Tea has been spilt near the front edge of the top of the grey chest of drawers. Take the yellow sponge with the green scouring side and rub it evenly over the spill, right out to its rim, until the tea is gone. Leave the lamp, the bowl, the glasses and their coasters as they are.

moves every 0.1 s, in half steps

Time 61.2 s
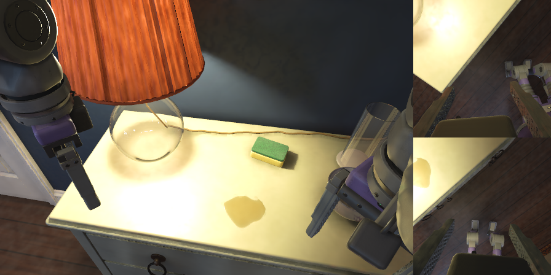C543 R544583281500600500559500419080e493536193 L452584309500600500559500419080e416518212

hold
R500494500e500494500 L500494500
R502478502e500476500 L502480502e502480500
R502460502e502452498 L502462502e502462500
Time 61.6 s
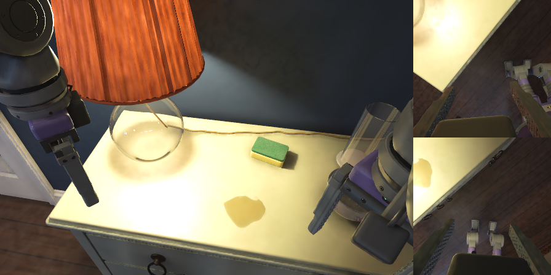C543 R544581281500600500559500419080e493535193 L452582309500600500559500419080e416516212

R503448504e501438496 L505448503e502452500
R503442504500500500500e501434496 L505444503500500500500e504452497
R502446502e501434494 L502448502e504454497
R500456500e500430490 L498456500e503456495
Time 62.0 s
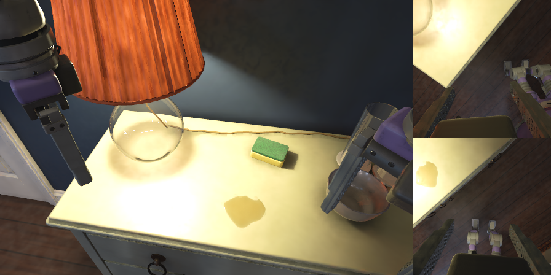C543 R544568282501600500559500419080e494521193 L453569310500600500559500419080e417506212

R500466500e500428488 L498466498e505458495
R498480498e499428486 L498478498e505460495
R495498497 L495494497
hold
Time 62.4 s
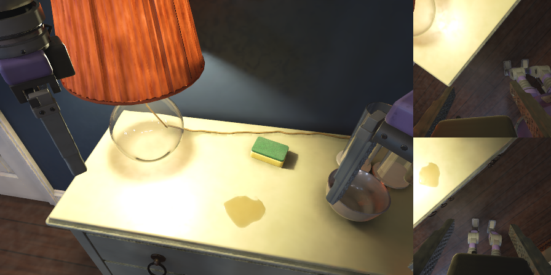C543 R544564282501600500559500419080e493508190 L453565310500600500559500419080e418498211

hold
hold
hold
L521506504500504500500
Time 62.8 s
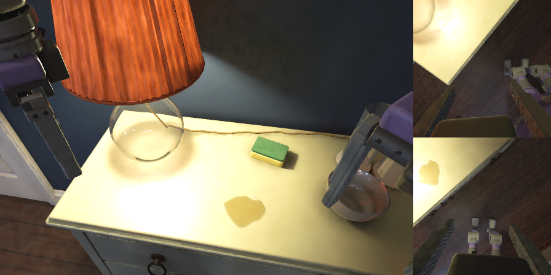C543 R543564281501600500559500419080e493509190 L452565309500600500559500419080e417499211

L533514503500506500500
L537518501500508500500
L539520500502510500500
R500498498 L547526501502514500500
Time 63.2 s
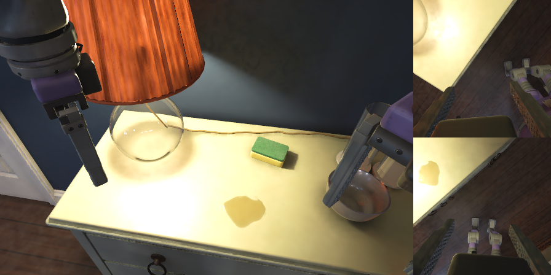C543 R543564281500600500559500419080e493509190 L460570309500600501553501415080e417498214

L556528503500514498500
L562532506500514498500
L565534507502516498500
L569534508502518498500
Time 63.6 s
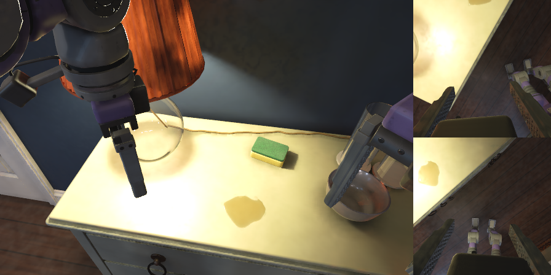C543 R544564281500600500559500419080e493508190 L474577311500600501543501410080e419498222

L573536509502518498500
L576542513502520500500
L577546517502520500500
L580546522502522498500
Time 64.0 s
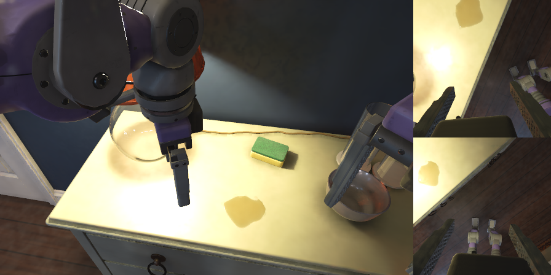C543 R544564281500600500559500419080e493508190 L490586314501600502529502404080e426498232

L581544526504526497500
L582544532504528497500
L581546538504528497500
L577546545504528499500
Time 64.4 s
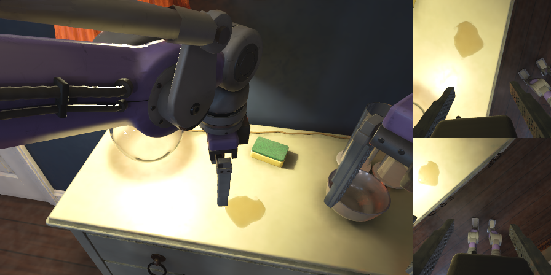C543 R544564281501600500559500419080e493508190 L508596322503600504509504400080e438502245

L570544551506528499500
L567542556505528497500
L563542560504528497500
L558540564504524499500
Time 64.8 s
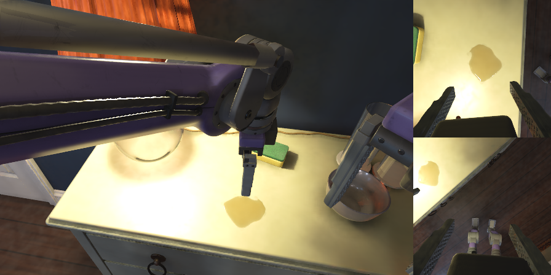C543 R544564281501600500559500419080e493508190 L522605334505600506488507401080e450510257

L550538565504520499500
L546534566504518499500
L542530567504518499500
L538528568506518499500
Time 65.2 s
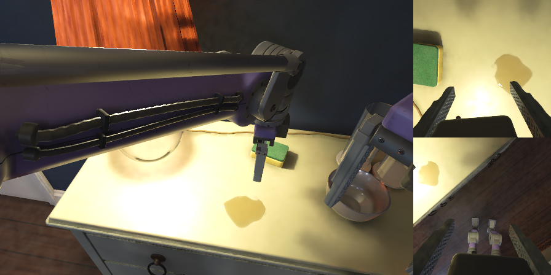C543 R544564281501600500559500419080e493508190 L531613348506599508474509404080e460521269

L536526566505516497500
L531522561504514497500
L526520556502514500500
L523518550504512499500
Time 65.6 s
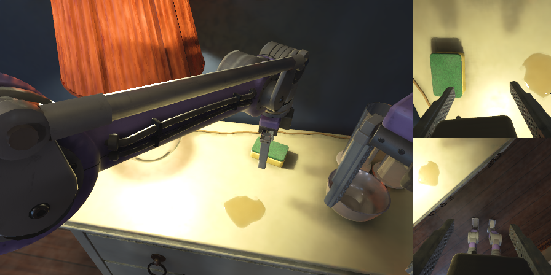C543 R544564281500600500559500419080e493508190 L538618361507599510464512407080e466533278

L522516547504510499500
L519512541502510500500
L515510534502508500500
L508506519
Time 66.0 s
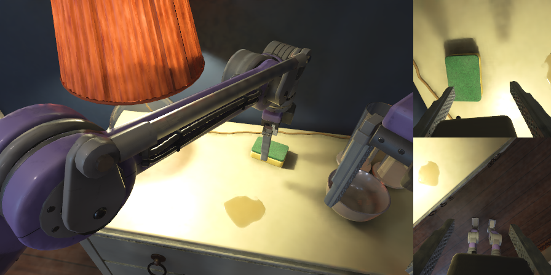C543 R544564282500600500559500419080e493508190 L541620369508599510458513410080e469544284

L503502505
hold
hold
L503502505
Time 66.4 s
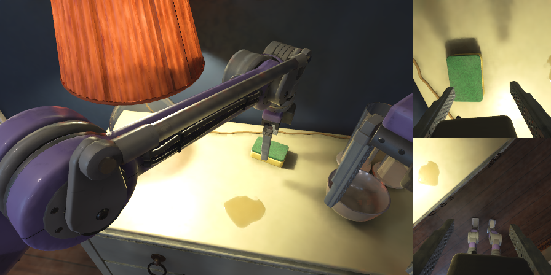C543 R544564281500600500559500419080e493509190 L542620370508599511458513410080e469545284

L504504509500502500500
L505508513
L507510515
L509512516500502500500
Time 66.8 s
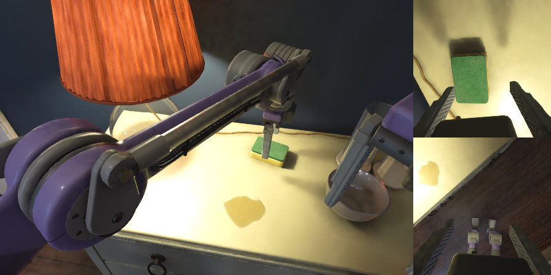C543 R544564281500600500559500419080e493508190 L543622372508599511457513410080e471550286

L509512516
L508514517500502500500
L508518517
L507522515e507542513
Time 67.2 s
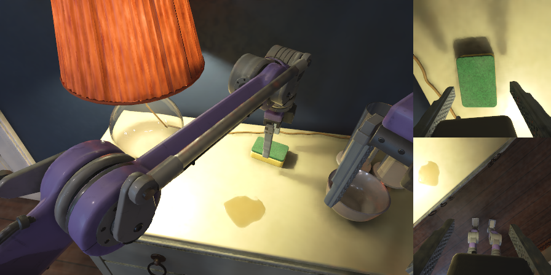C543 R544564281500600500559500419080e493508190 L544625376508599510456513411080e472560289

L505524513e506536509
L504524509e504528507
L504526507e503520505
Re500500500 L503526504500502500500e503510504
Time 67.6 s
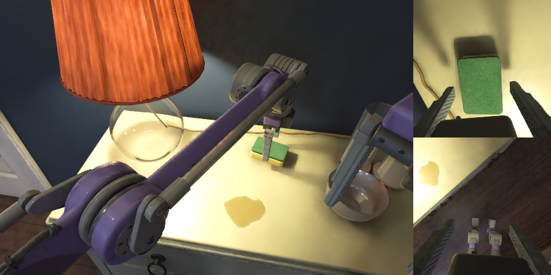C543 R544564281500600500559500419080e493508190 L545631378508599510456513411080e474572291

L503524504
L502522502e500482500
L500520502e500474498
L500516502e500468498
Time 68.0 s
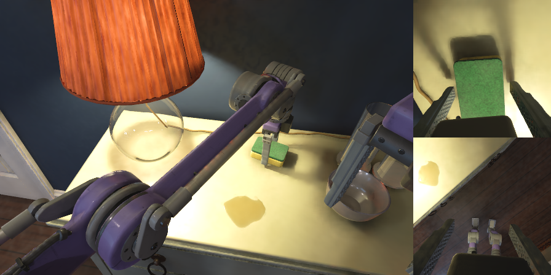C543 R544564281500600500559500419080e493509190 L546635378509599510456513411080e474577292

L500512502e500468498
Le500464498
Le500462498
Le500462498
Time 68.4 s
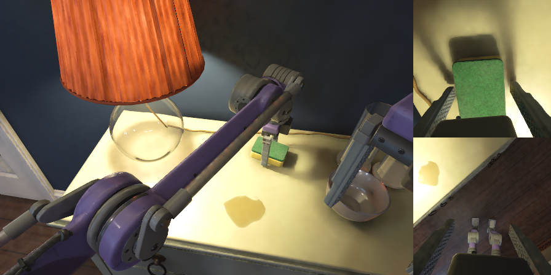C543 R544564281500600500559500419080e493509190 L546637378509599511456513411080e474578292

Le500462498
Le500462498
Le500462498
L500500500500500500492
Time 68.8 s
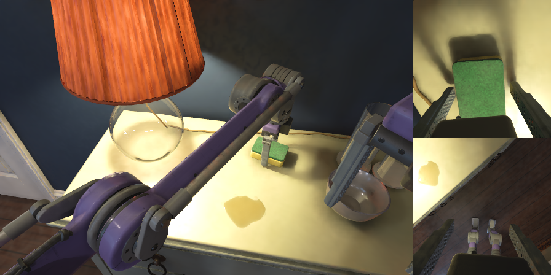C543 R544564281500600500559500419080e493509190 L546637378509599511456513411080e474578292

hold
hold
hold
L500500500500500500492
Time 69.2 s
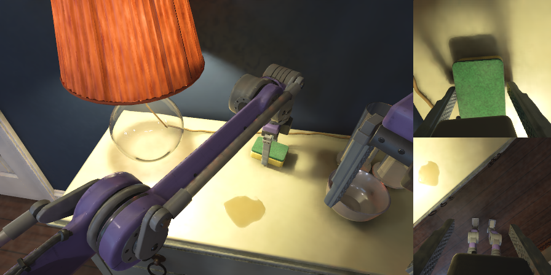C543 R544564281500600500559500419080e493509190 L546637378509599511456513411072e474578292

hold
L500500500500500500492
hold
L500500500500500500492
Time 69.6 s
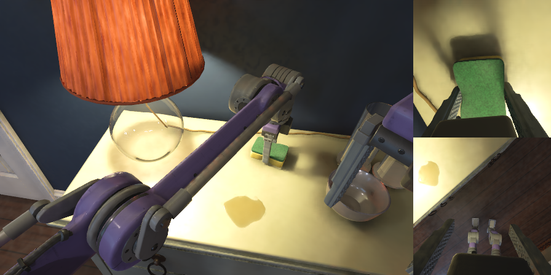C543 R544564281500600500559500419080e493509190 L546637378509599511456513411051e474578292

hold
L500500500500500500492
hold
L500502500500500500492
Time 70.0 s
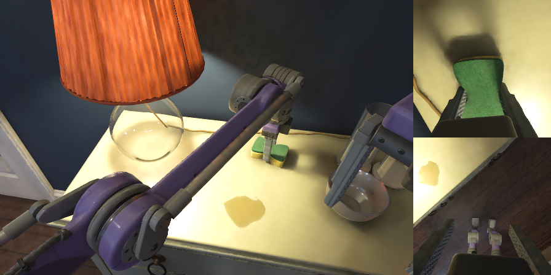C543 R544564281500600500559500419080e493509190 L546636378509599511456513411039e474578292

hold
L500502500500500500492
hold
L500500500500500500492
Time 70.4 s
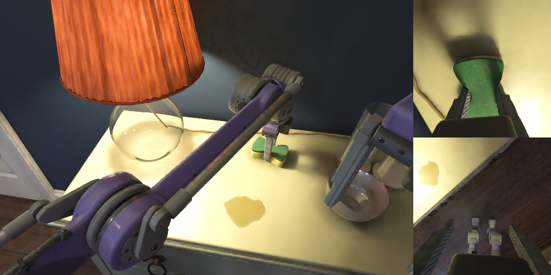C543 R544564281500600500559500419080e493508190 L546636378509599511456514411029e474578292

hold
L500502498500500500492
hold
L500502500500500500492
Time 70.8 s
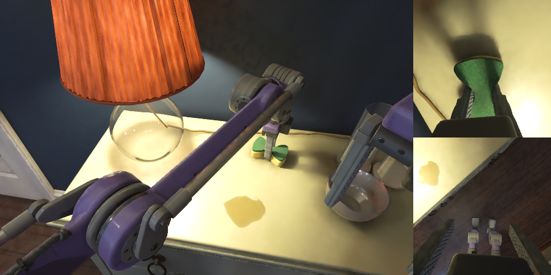C543 R544564281500600500559500419080e493508190 L546636378509599511456514411025e474577292

hold
hold
L500502498498500500523
hold
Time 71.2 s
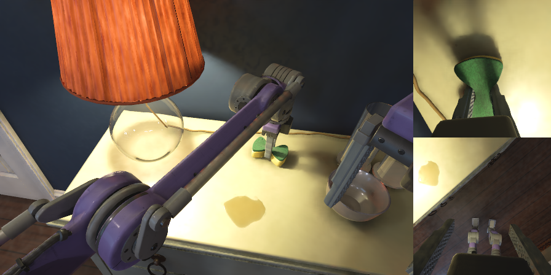C543 R544564281500600500559500419080e493509190 L546636378509599511456513411022e474577292

hold
L500504500
hold
hold
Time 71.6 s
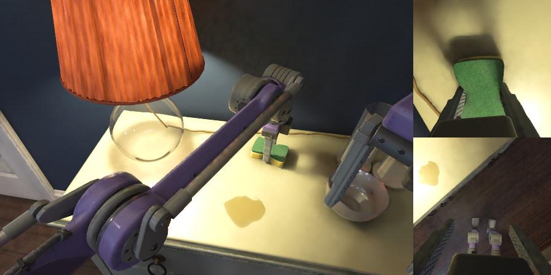C543 R544564281500600500559500419080e493509190 L546637378509599510456513411047e474578292

hold
hold
L498490498e497450495
Re500500500 L494480489e493400487
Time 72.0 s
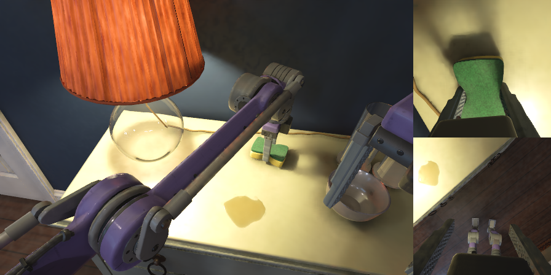C543 R544564281501600500559500419080e493508190 L545636378508599509456512411047e474579292

Re500506500 L490472482e487344476
Re498518502 L481486469505498497500
L471472457509494494500
L462482446509492492500
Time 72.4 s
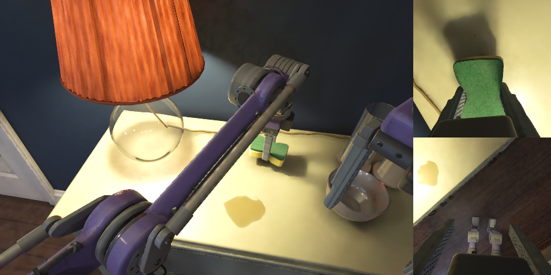C543 R544566282499600499559500419080e493512191 L543630373506599508457510410047e473587290

Re501476496 L467484450505490495500e493512487
Re500432488 L476482452502490498500e512468500
Re498408480 L476496444505490497500e519474504
Re498422482 L456522415507486494500e516500499
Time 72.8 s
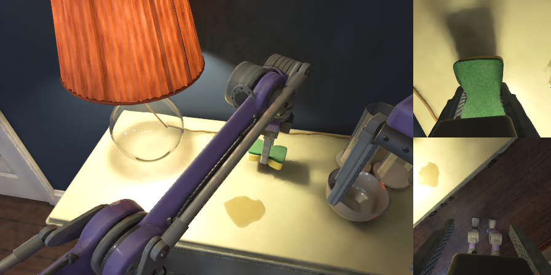C543 R545565282500600500559500419080e493517192 L541628368504600507461508408047e472590288

Re499430484 L426506376509482492500e519488492
Re499430484 L409502345509478492500e522484489
Re499430486 L404514322509472492500e525486485
Re499428486 L393522297509468494500e531488481
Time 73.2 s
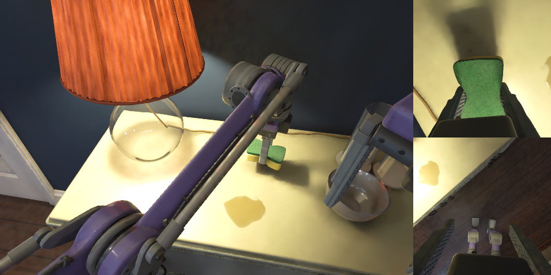C543 R544564281500600500559500419080e493517192 L540627368505600508461509408047e472590288

Re499428486 L375526270509464492500
Re499428486 L355528244509460492500
Re499430484 L345530222509458492500
Re499428486 L335536203509454492500
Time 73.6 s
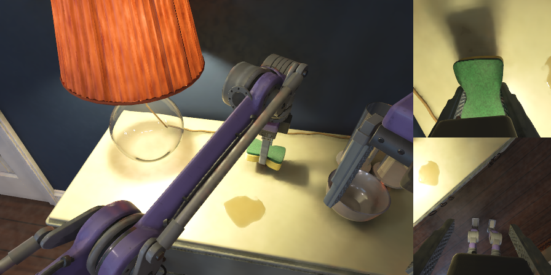C543 R544564281500600500559500419080e493517192 L540627368505600508461509408047e472590288

Re499428486 L327542186509452494500
Re499428486 L318544170509448494500
Re499428486 L310544159
Re499430486 L317542174520452486500
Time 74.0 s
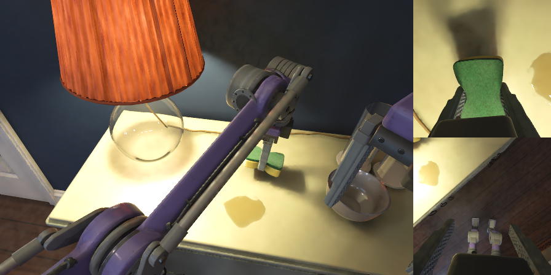C543 R544564281500600500559500419080e493517192 L538628362499600502464501407047e472591288

Re499428486 L320542190
Re499428486
Re499428486
Re499428486 L320542188525454483500
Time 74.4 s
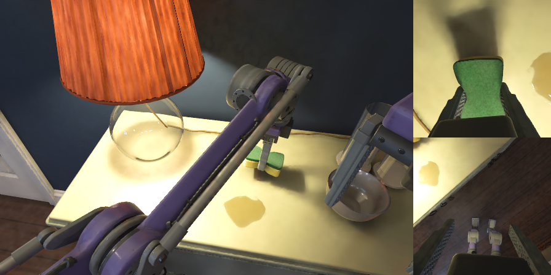C543 R544564281500600500559500419080e493517192 L538628363499600502464501407047e472590288

Re499428486
Re499428486
Re499428486
L500500500500500500500
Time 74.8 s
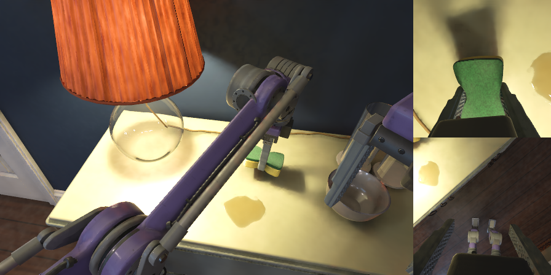C543 R544564281500600500559500419080e493517192 L538628363499600502464501407047e472590288

hold
hold
hold
hold
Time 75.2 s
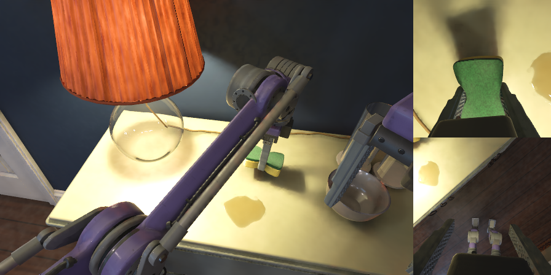C543 R544564281500600500559500419080e493517192 L538628363499600502464501407047e472590288

hold
hold
L504498501
L509496504500498500500
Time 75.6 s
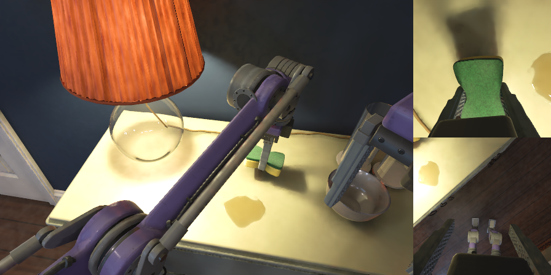C543 R544564281500600500559500419080e493517192 L539628363499600501464501407047e472589288

L511494506502498500500
L513494505502498500500
L515492503502496498500
L515490501504494497500
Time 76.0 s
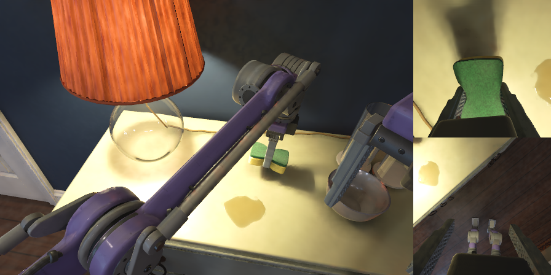C543 R544564281500600500559500419080e493517192 L541626364499600502466502406047e473579287

L514490497e500436488
Re500500500 L511490492504496499500
L508490488504494499500
L497512474502494498500e498554488
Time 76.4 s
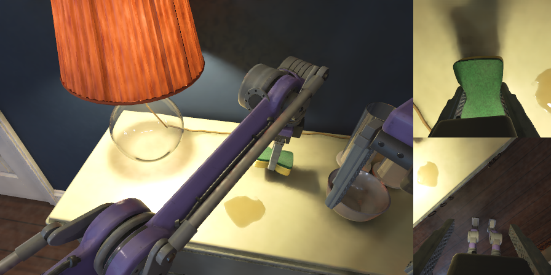C543 R545565282500600499559500419080e493517192 L544626362500600505470505405047e474586286

Re500504502 L487472468503494495500
Re499480494 L482496461504492497500e510556498
Re498466492 L483494459504492497500e510528498
Re498480492 L473524450505494497500e502526491
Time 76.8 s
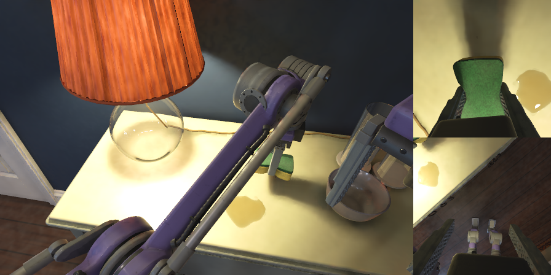C543 R545566282500600499559500419080e494521193 L541624354499600505475504403047e474595284

Re498468490 L452502436509494492500e500510490
Re494438481 L442498428510494490500e507488494
Re492416473 L438510415512492489500e510484498
Re492418473 L421528392512490489500e511494496
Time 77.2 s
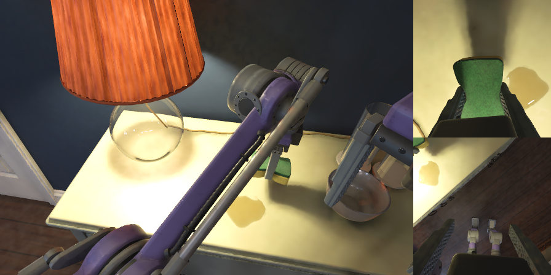C543 R544564282500600500559500419080e494527195 L539623352499600505476505403047e473597283

Re493422475 L392524361514488487500e513492493
Re493424475 L366518334e513490491
Re493424475 L352522314515486485500e514490491
Re493424475 L341530302515484485500e516490489
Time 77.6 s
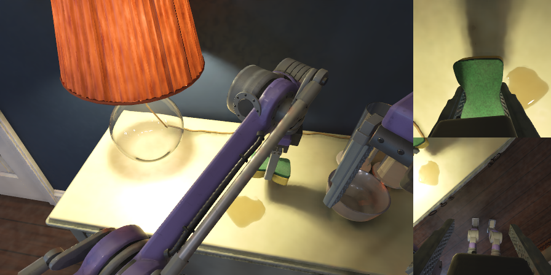C543 R543564281501600500559500419080e494527195 L538622351499600505476505403047e473597283

Re493424475 L330532290e516492489
Re493424475 L320532280517482484500e516492489
Re493424475 L317530274e516492489
Re493424475 L317532274e516492489
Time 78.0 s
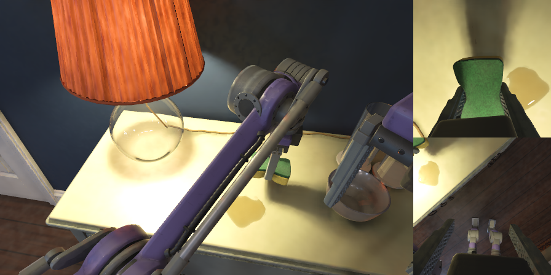C543 R544564281500600500559500419080e494527195 L539623351499600505476505403047e473598283

Re493424475 Le516492489
Re493424475 Le516492489
Re493424475 Le516492489
Re493424475 Le516492489
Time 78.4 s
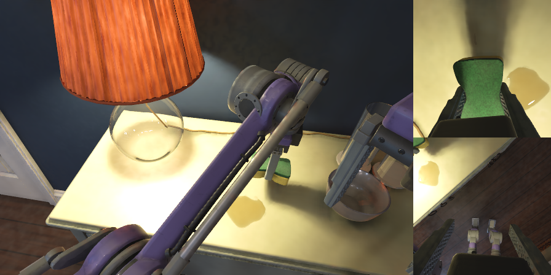C543 R544564281500600500559500419080e494527195 L539623351499600505476505403047e473597283

Re493424475 Le516492489
Re493424475 Le516492489
Re495462487 Le516498487
Re495462487 Le516498487
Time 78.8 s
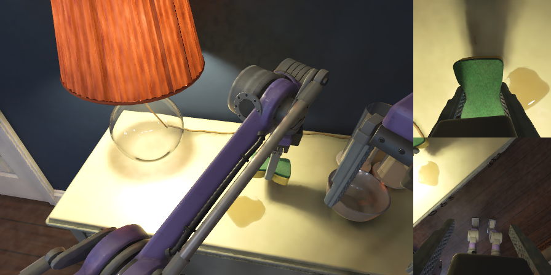C543 R544564281500600500559500419080e494527195 L539623351499600505476505403047e473597283

L500498500500500500500
L505484503502498498500
L512466508504496497500
L515458511505496495500
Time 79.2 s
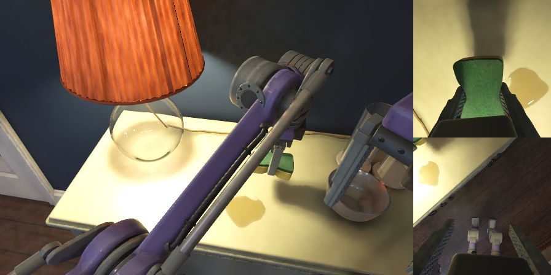C543 R544564281500600500559500419080e494527195 L540618353500600507478506403047e474593283

L517458511505494495500
L515458511505494495500
L515456511505496495500
L517454513505496495500
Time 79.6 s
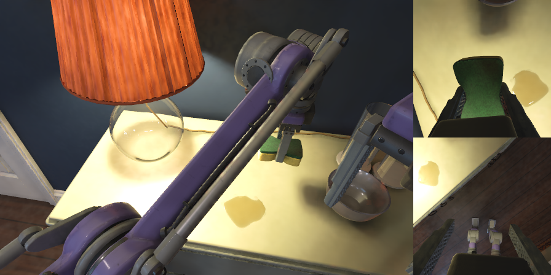C543 R544564281500600500559500419080e494527195 L543609355504599510482511402047e473581282

L517458513505494495500
L513490512
L511528512e497488496
Re500500500 L511550514e498488498
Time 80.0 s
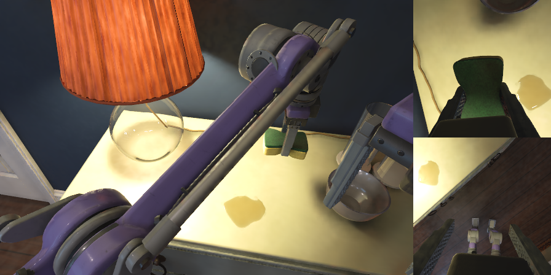C543 R543564281501600500559500419080e494525195 L546607357506599513484513402047e473571280

Re501516506 L509556513500500500500e519592521
Re506560519 L506554507e466396466
Re507574523 Le490496492
Re507558523 L495470497e466320462
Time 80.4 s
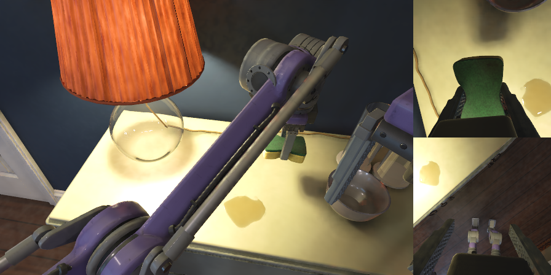C543 R543564281500600500559500419080e494519193 L546614358506599513484513402047e476583284

Re506564519 Le495500495
Re506556521 L505492505e466334462
Re506564519 Le495506495
Re506556519 Le466334462
